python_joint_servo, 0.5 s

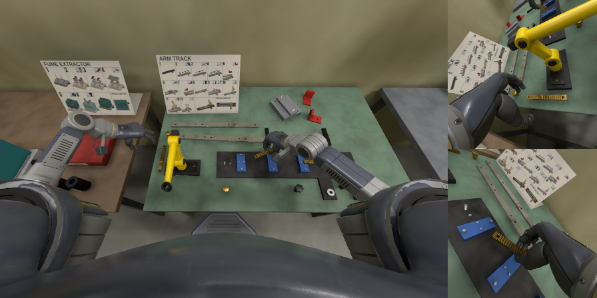R joints 82 52 -114 105 41 -44 10, 431 -204 107, 1 1 -100, 89 45 1, 11, tips 15 31 124, 23 58 125, 6 58 125, -10 44 56, -22 42 50. L joints 82 58 -91 78 94 -68 -71, 443 351 133, 0 0 -100, -50 87 0, 62, tips 15 -8 124, 24 -85 125, 7 -85 125, -10 -40 66, -21 -39 59. Torso joints 754. Base. Head 0 62. Camera 97 0 745, 47 0 -88, 0 -100 0
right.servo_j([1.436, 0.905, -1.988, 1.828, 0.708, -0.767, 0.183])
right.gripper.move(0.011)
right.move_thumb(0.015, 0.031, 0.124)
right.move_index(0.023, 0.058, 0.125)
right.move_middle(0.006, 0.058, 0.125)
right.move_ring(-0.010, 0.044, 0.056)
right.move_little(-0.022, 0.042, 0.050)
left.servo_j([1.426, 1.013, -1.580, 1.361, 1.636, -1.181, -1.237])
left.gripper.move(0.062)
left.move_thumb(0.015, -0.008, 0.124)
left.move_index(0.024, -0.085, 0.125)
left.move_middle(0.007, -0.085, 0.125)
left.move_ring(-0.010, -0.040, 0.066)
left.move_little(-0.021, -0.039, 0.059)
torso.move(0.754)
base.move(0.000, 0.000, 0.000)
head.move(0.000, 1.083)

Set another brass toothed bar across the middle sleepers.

right.servo_j([1.729, 0.892, -2.086, 1.852, 0.510, -0.759, 0.423])
right.gripper.move(0.000)
right.move_thumb(0.016, 0.045, 0.120)
right.move_index(0.022, 0.051, 0.123)
right.move_middle(0.006, 0.052, 0.123)
right.move_little(-0.021, 0.041, 0.051)
left.servo_j([1.425, 1.012, -1.580, 1.359, 1.635, -1.180, -1.238])
head.move(0.001, 1.081)
